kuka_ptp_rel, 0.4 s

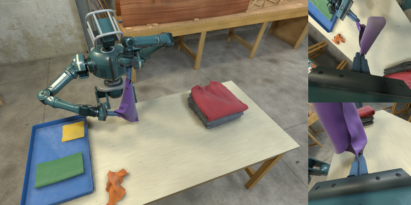R joints 68 53 -82 110 -51 39 -65, 418 -36 976, -2 90 -43, 100 3 3, 2. L joints 140 35 -95 106 -61 89 -75, 391 92 1245, 35 -11 -93, -50 82 -29, 2. Torso joints 388. Base. Camera 1326 -28 1938, -68 20 -70, 29 96 0

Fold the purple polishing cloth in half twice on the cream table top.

R: PTP_REL {A1 7.87, A2 3.44, A3 -3.04, A4 3.72, A5 -6.72, A6 4.03, A7 9.83}
R: GRIP(0.0)
L: PTP_REL {A1 1.05, A2 2.14, A3 -3.10, A4 2.75, A5 0.69, A6 0.02, A7 10.96}
L: GRIP(0.0)
